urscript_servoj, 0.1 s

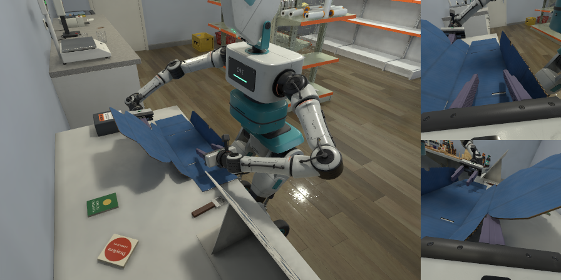R joints 68 42 -96 48 -10 82 -124, 529 -180 828, -6 97 -24, 99 10 14, 0. L joints 47 64 -79 115 136 -34 93, 346 49 822, 0 -93 -37, -100 0 0, 64. Torso joints 291. Base. Camera 748 871 1522, -38 -72 -58, -88 47 -1
servoj([1.1867, 0.7409, -1.6728, 0.8297, -0.1711, 1.4337, -2.1570]) # right
rq_move(255) # right
servoj([0.8266, 1.1091, -1.3812, 2.0142, 2.3750, -0.5984, 1.6177]) # left
rq_move(128) # left
set_torso([0.291])
set_base([0.000, 0.000, 0.0000])

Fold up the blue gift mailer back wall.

servoj([1.1864, 0.7405, -1.6728, 0.8288, -0.1710, 1.4342, -2.1574]) # right
servoj([0.7881, 1.1087, -1.3592, 1.9944, 2.4276, -0.6134, 1.5743]) # left
